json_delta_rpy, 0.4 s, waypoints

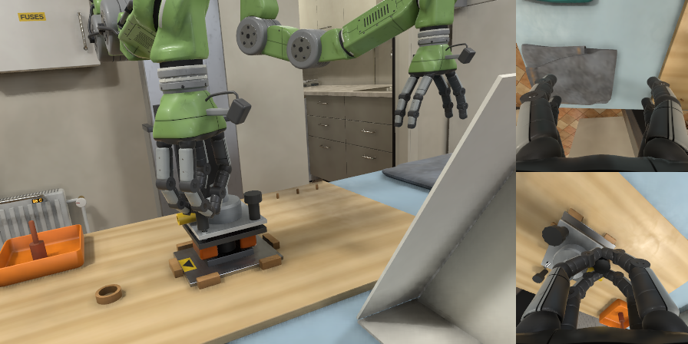R 610 -175 117, 0 0 -100, 58 -81 0, 0, tips 18 -6 146, 18 5 147, -18 7 146, -18 -4 147. L 478 386 153, 0 0 -100, 0 -100 0, 126, tips 18 74 147, 18 -74 147, -18 -74 147, -18 74 147. Base. Camera 1091 -290 280, -89 38 -25, 41 91 -9

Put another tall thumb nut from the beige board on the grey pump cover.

{"right": {"position": {"x": -0.7, "y": 0.4, "z": 1.0}, "rotation": {"roll": 0.0, "pitch": 0.1, "yaw": -12.0}, "thumb": {"thumb_x": 0.0, "thumb_y": 28.0, "thumb_z": -19.0}, "index": {"index_x": 0.0, "index_y": -40.0, "index_z": -31.0}, "middle": {"middle_x": 0.0, "middle_y": -39.0, "middle_z": -29.0}, "ring": {"ring_x": 0.0, "ring_y": 39.0, "ring_z": -31.0}}, "left": {"position": {"x": 0.6, "y": -0.2, "z": -0.1}, "rotation": {"roll": 0.1, "pitch": 0.0, "yaw": 0.0}}}
